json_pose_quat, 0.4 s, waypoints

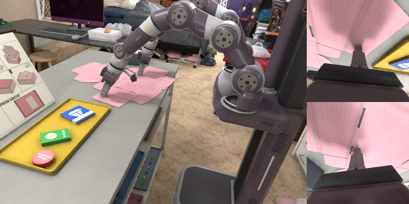R 559 -160 818, 23 7 -97, -30 95 0, 0. L 622 157 819, 38 3 -92, -9 100 0, 0. Base. Camera 200 980 1283, 20 -86 -47, -96 -27 10
{"right": {"position": [0.559, -0.160, 0.818], "rotation": [0.119, -0.151, 0.981, 0.017], "gripper": 0.000}, "left": {"position": [0.622, 0.157, 0.819], "rotation": [0.196, -0.045, 0.980, 0.007], "gripper": 0.000}, "base": [0.000, 0.000, 0.000]}

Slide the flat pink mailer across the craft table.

{"right": {"position": [0.553, -0.159, 0.815], "rotation": [0.112, -0.164, 0.980, 0.020]}, "left": {"position": [0.606, 0.159, 0.816], "rotation": [0.170, -0.058, 0.984, 0.008]}}
